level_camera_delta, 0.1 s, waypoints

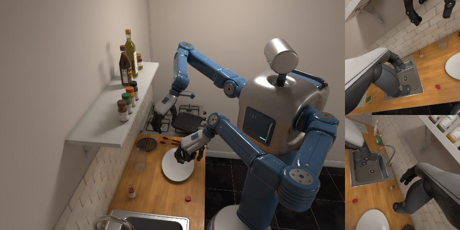R -41 828 1105, 1 100 0, -80 1 -60, 84, tips 21 14 176, 33 119 178, 9 119 178, -14 57 94, -30 55 85. L 91 893 906, 0 100 0, 100 0 8, 66, tips 21 -23 177, 34 -110 178, 9 -110 178, -14 -57 94, -30 -55 85. Camera 1353, 0 56 83, 100 0 0

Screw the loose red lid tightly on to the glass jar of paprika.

R470568494487512502501t500500500i500500500m500500500r500500500l500500500 L501576515501511501499t499500500i500500500m500500500r501500500l500500500
